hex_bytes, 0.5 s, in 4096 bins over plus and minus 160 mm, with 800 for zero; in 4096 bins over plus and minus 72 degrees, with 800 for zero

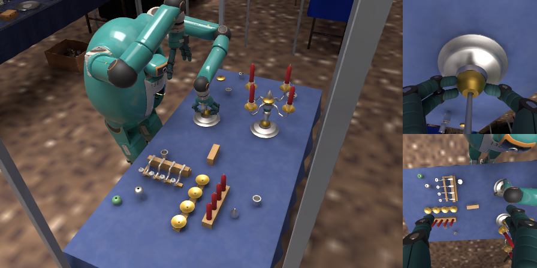R -97 664 1154, 0 100 0, 40 0 92, 126, tips 0 -75 146, 12 74 147, -12 74 147. L 12 1080 1403, 11 94 33, -98 5 19, 41, tips 0 31 130, 12 -27 131, -12 -25 131. Base. Camera 1883, -1 66 75, 100 2 0

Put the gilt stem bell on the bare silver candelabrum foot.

80080080080080080000080080080080080080080080080080180382C800800800A318008FE89C80073183C80070A869800800800
